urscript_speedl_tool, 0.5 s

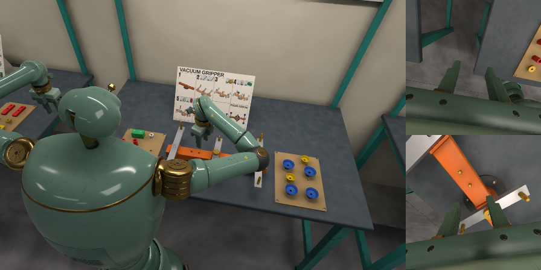R 22 859 781, 1 100 0, 55 0 84, 45. L -640 777 872, 0 100 0, 98 0 -18, 45. Base. Camera 1019, 2 72 69, 100 -3 0

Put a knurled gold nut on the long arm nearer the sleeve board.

speedl(in_tool([0.156, -0.061, 0.021, 0.00, -0.01, -1.47]), a=5) # right
rq_move(151) # right
speedl(in_tool([0.000, 0.000, 0.000, 0.00, 0.00, 0.00]), a=5) # left
rq_move(151) # left
set_base([0.000, 0.000, 0.000])
